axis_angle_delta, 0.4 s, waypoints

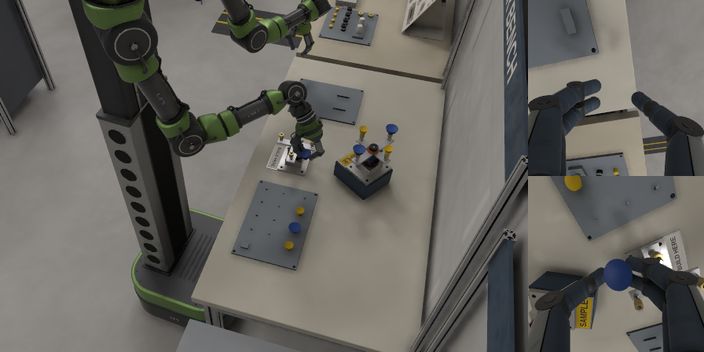R 450 86 156, 0 0 -100, -96 28 0, 19, tips 0 -17 143, 12 19 145, -12 18 145. L 233 668 121, -1 0 -100, -98 22 1, 36, tips 0 27 145, 12 -26 147, -12 -26 146. Base. Camera 709 -1020 1374, -22 61 -76, 94 35 1

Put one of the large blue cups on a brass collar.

right position: -4.9 12.2 2.1; rotation: -0.07 1.00 0.03 0.3; gripper: 0.4; thumb: 0.0 1.3 -0.5; index: 0.0 -1.3 -0.4; middle: 0.0 -1.2 -0.4
left position: 0.0 0.0 0.0; gripper: 3.6; thumb: 0.0 0.0 0.0; index: 0.0 0.0 0.0; middle: 0.0 0.0 0.0
base: 0.0 0.0 0.0
